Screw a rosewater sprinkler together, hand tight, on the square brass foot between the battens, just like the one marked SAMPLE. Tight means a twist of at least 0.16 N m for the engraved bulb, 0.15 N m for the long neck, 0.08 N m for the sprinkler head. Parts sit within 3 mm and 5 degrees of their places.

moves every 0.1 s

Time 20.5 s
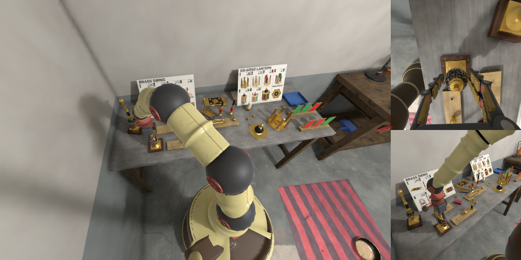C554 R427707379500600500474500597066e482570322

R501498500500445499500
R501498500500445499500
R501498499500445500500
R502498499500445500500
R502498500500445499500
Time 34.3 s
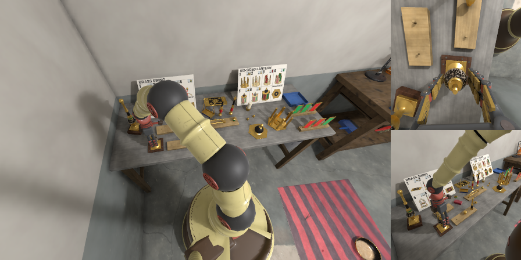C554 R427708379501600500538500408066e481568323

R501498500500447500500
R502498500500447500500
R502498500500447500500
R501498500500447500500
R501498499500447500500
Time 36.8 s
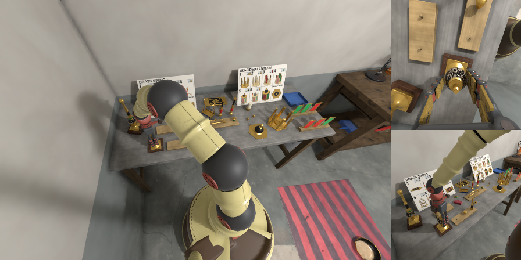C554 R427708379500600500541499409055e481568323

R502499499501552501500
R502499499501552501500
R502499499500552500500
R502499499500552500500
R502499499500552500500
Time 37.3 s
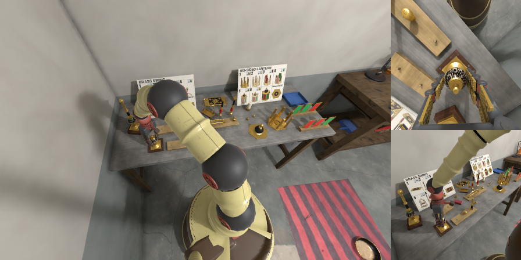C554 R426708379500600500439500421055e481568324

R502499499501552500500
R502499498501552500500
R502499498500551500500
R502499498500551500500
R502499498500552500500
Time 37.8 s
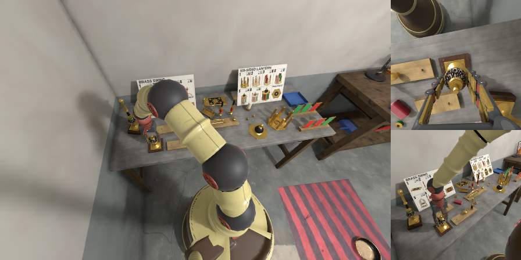C554 R427708379500600500400500506055e481568323

R501499498500552500500
R501499498500552500500
R501499498500552500500
R501499498500551501500
R501499498500545501500
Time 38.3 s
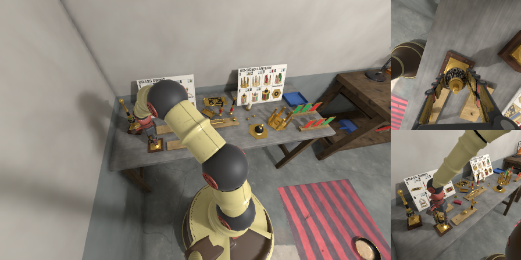C554 R427708379500600500449500586055e481568323

R501499499500539501500
R501499499500531500500
R501499499500523500500
R501498499500516500500
R501498499501511500500
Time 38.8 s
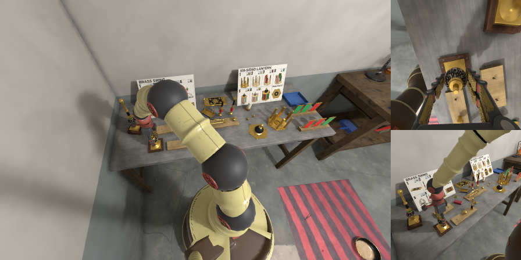C554 R427708379500600499500501600055e481568324

R501498499501506501500
Re499508499
R501498499500501500500
hold
hold
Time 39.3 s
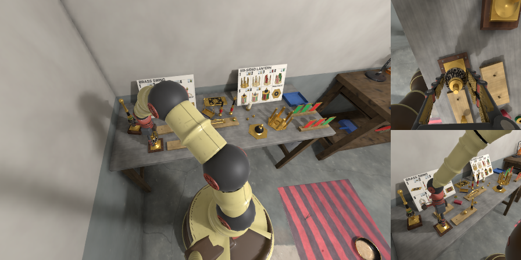C554 R427708379500600500505500600055e481568323

R501498499500500500514
R501498499500500500513
hold
hold
hold
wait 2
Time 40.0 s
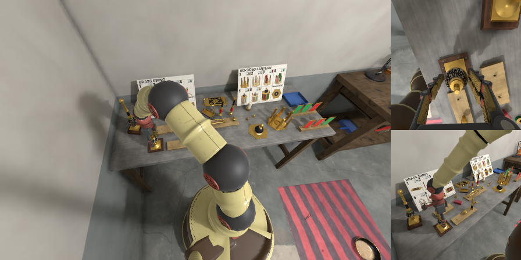C554 R427708379500600500505500600068e481568323

R501499500
R501497500
R501490500500497500500
R502480500501494500500
R503466502501488500500
R506456504501482500488
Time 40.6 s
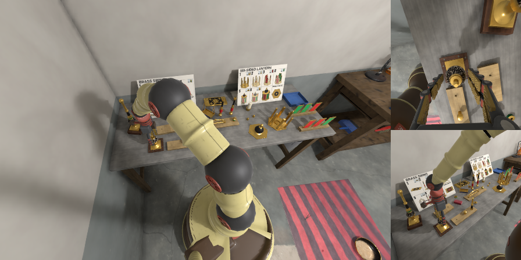C554 R427701379500600501496499600068e484564321

R514459512503477502500
R522470521507474504500
R531484531514472507500
R537494538521472508500
R541500540524473506500
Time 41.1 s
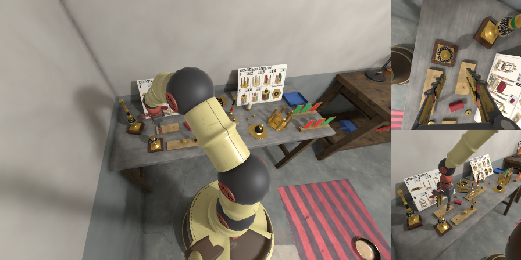C554 R439688393486597518451477584056e498554315

R542504542525475502500
R543507543521476496500
R544510542515476490500
R544512543510476486500
R544514542506476483500
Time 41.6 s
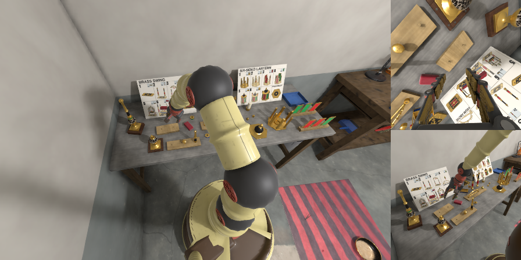C554 R461693416480589540417463541056e507557322

R545515541500475482500
R544517539493474481500
R541519536485475482500
R537520533481477484500
R531521527482479488500
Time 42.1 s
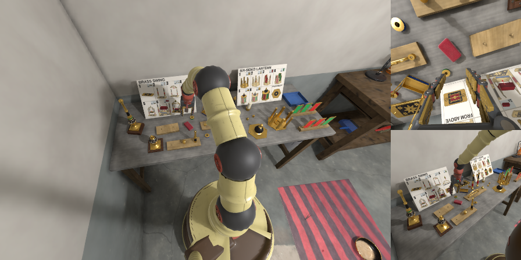C554 R483703437494599516400494499056e511572345

R524523519485482492500
R515518511491487496500
R507512504497492498500
R502504500500496499500
R500500499
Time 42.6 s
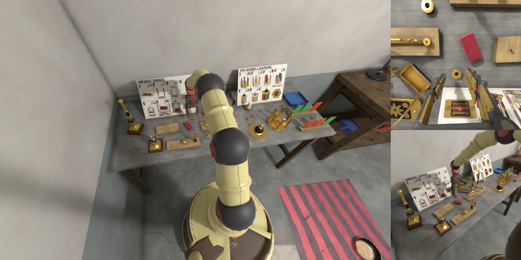C555 R490712442500600499403500477056e511585356

R500498500501500500500
hold
R500499499500500500494
R499502500
R498506501
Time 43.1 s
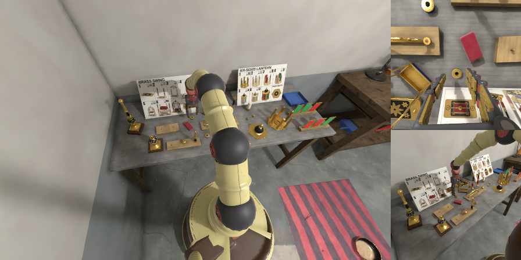C554 R490712443500600500403500476056e511586357

R497514501501500500504
R497520501
R499519500
R500512500500500500475
R500504499
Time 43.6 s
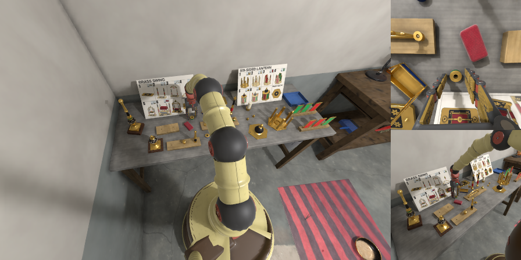C555 R489721444500600500403500476050e511592360

R500501498
hold
hold
hold
hold
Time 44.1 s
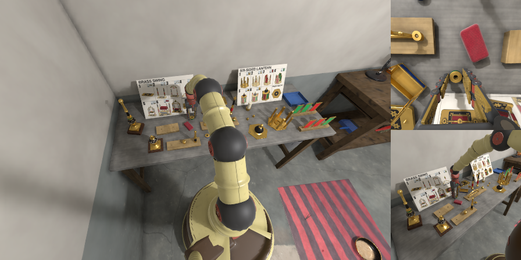C554 R489722444500600500403500476034e510593360

hold
hold
hold
R499498498
R499498497501500500490
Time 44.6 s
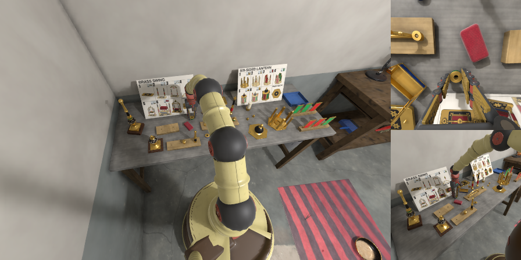C555 R489722444500600500403500476032e510593360

hold
R499498498
hold
hold
hold
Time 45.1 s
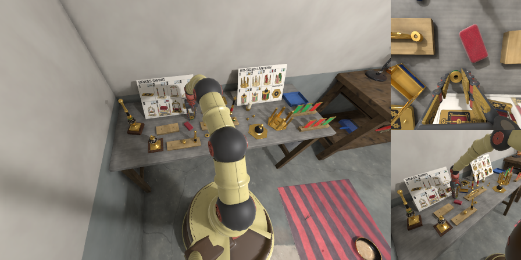C554 R489722444500600500403500476031e510592360

hold
R498492496500497500500
R494484493501493500500
R487472486504488501500
R479465478508483502500
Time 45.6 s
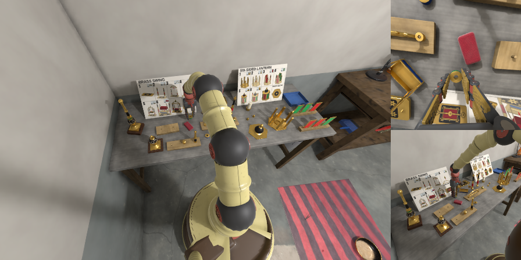C555 R485715439499600505407500463031e509586355

R472465471513477502500
R467469467518472502500
R464472464520469501500
R461472462520468500500
R460474461516467498500
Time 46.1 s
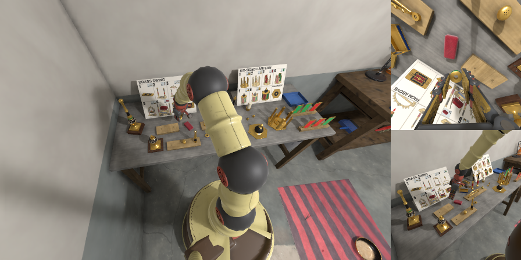C554 R466699422486592535439520423031e507563331

R460476460512467495500
R460478460508467493500
R460479459505467491500
R460481458500466489500
R460483457496466486500
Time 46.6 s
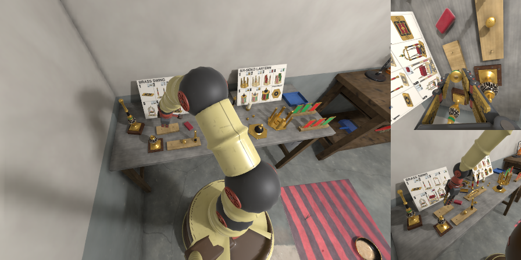C554 R444688400479592533500534406031e503554314

R460485457490466484500
R462488459485466482500
R467494465484470483500
R475501472486476485500
R485504481490483490500
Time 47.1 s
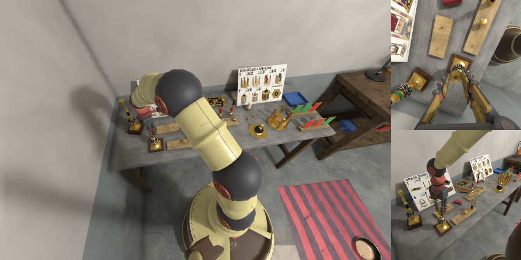C554 R427686380498600504556505417031e490555315

R493503490494490495500
R499501495497495499500
hold
Re493501507
hold
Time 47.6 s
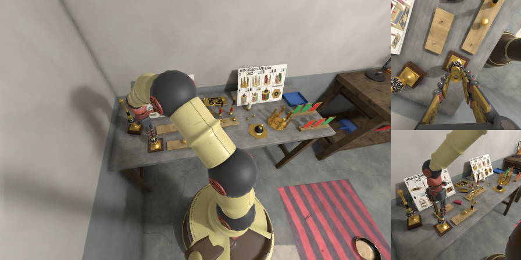C554 R426687378500600500562500421031e486557317

hold
hold
hold
R502498500
R503498501
hold
